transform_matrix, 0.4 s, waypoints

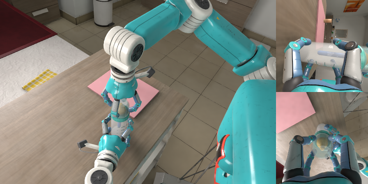R 470 -27 156, -1 -1 -100, -5 100 -1, 47, tips 0 -29 122, 31 0 122, 0 32 122, -30 0 123. L 468 -24 53, 14 -97 -21, 71 -5 70, 76, tips 0 46 123, 45 0 122, 0 -44 123, -43 0 122. Base. Camera 354 313 611, 14 -67 -73, -94 -32 12
right matrix: -0.999 -0.052 -0.007 0.470 -0.052 0.999 -0.009 -0.027 0.007 -0.009 -1.000 0.156; gripper: 0.047; thumb: 0.000 -0.029 0.122; index: 0.031 0.000 0.122; middle: 0.000 0.032 0.122; ring: -0.030 0.000 0.123
left matrix: 0.688 0.712 0.141 0.468 0.245 -0.046 -0.968 -0.024 -0.683 0.700 -0.206 0.053; gripper: 0.076; thumb: 0.000 0.046 0.123; index: 0.045 0.000 0.122; middle: 0.000 -0.044 0.123; ring: -0.043 0.000 0.122
base: 0.000 0.000 0.000

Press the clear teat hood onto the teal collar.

right matrix: -0.998 -0.052 -0.019 0.470 -0.052 0.999 -0.006 -0.026 0.019 -0.005 -1.000 0.151; gripper: 0.033; thumb: 0.000 -0.007 0.112; index: 0.001 0.000 0.107; middle: 0.000 0.000 0.108; ring: 0.001 0.000 0.107
left matrix: 0.688 0.712 0.141 0.468 0.245 -0.045 -0.968 -0.024 -0.683 0.700 -0.206 0.053; gripper: 0.061; thumb: 0.001 0.032 0.121; index: 0.011 -0.010 0.112; middle: 0.010 -0.009 0.112; ring: -0.020 -0.010 0.117
